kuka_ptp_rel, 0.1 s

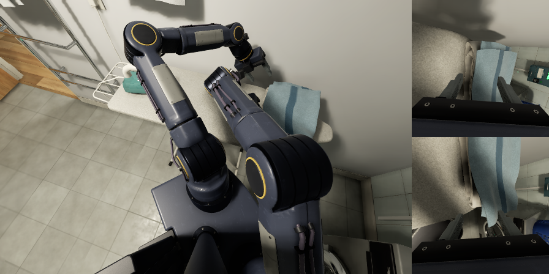R joints -78 73 -3 58 -39 83 39, 314 281 1052, 54 -30 -79, 56 -57 60, 70. L joints 94 44 79 95 -30 48 26, 468 446 1049, 55 -39 -74, 53 -53 66, 70. Torso joints 587. Camera 0 59 1583, 20 39 -90, 89 -46 0

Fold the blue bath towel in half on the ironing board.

R: PTP_REL {A1 -0.44, A2 2.85, A3 -0.54, A4 -1.89, A5 -0.37, A6 0.78, A7 0.42}
L: PTP_REL {A1 0.81, A2 3.46, A3 -0.46, A4 0.16, A5 0.17, A6 -0.90, A7 -2.60}
